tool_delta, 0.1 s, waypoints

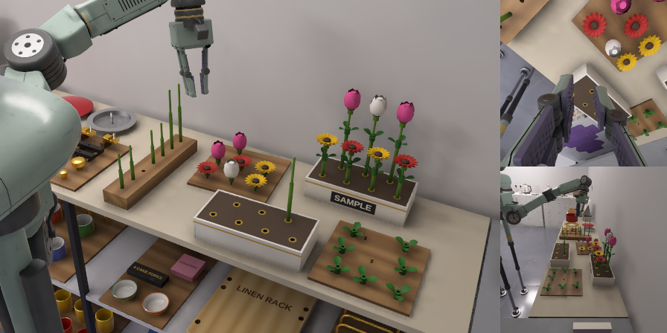R -98 531 1123, 12 96 -25, 91 0 41, 21. Base. Camera 799, 2 55 83, 100 -4 0

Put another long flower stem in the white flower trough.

R574486492500529500500
